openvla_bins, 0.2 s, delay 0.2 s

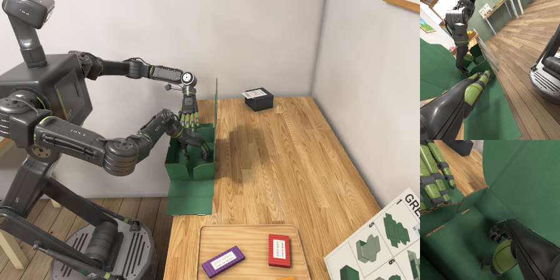R -61 64 1234, 5 84 55, 98 -14 13, 47, tips 16 16 124, 21 78 125, 4 78 125, -13 79 121, -27 80 109. L -106 -66 1417, 5 88 47, 1 -47 88, 29, tips 55 -104 74, 27 -143 97, 5 -153 102, -17 -139 105, -40 -123 85. Base. Camera 1543, -5 -84 -55

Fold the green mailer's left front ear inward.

128 128 128 128 128 128 125 128 128 128 128 128 128 128 128 128 128 128 128 128 128 128 133 133 115 134 135 133 79 128 128 128 128 128 128 127 127 128 128 130 129 128 128 128 128 128 128
